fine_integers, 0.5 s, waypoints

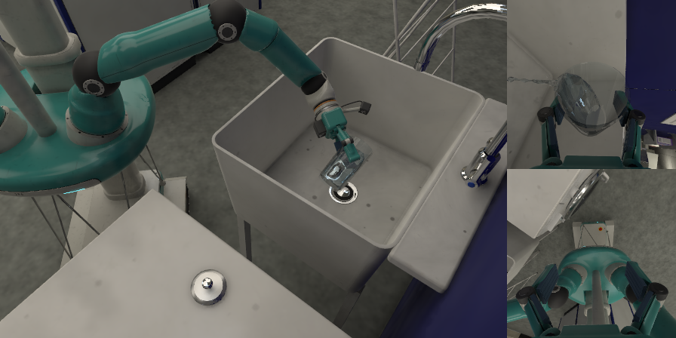R 371 16 644, 0 0 -100, 0 -100 0, 96. L 278 782 270, 92 23 -33, 36 -10 93, 67. Camera 811 516 980, -61 3 -79, 10 99 -4
37115,1581,64391,-31413,-4,12,9598,27845,78228,27023,14763,15652,12930,6746

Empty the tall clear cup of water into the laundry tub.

37115,1570,64405,-31415,-5,7,9600,27792,79326,25145,11836,16742,11642,5786
